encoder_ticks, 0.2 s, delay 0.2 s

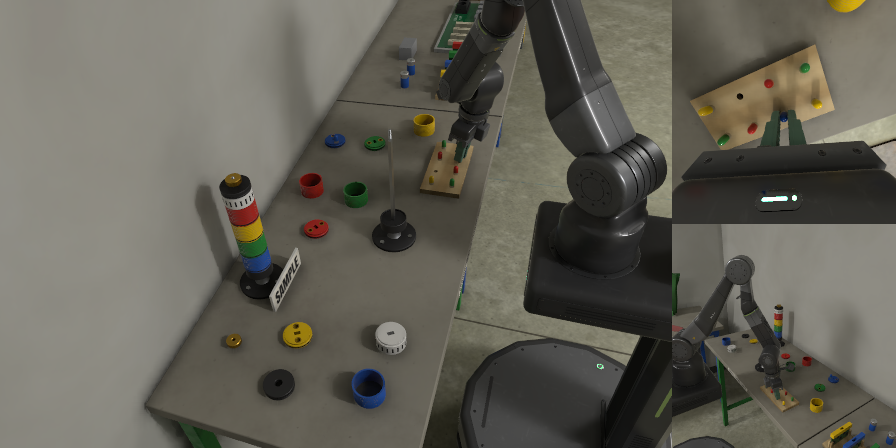R joints 37 45 106 10 20 -29, 371 -298 36, 17 -5 -98, -29 -96 0, 11. Torso joints 520. Base. Camera 200 856 911, 31 -66 -69, -94 -34 -10
2469,2556,3255,2165,2274,1715,11,520,0,0,2048

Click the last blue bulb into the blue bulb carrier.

2467,2522,3256,2150,2307,1733,0,520,0,0,2048
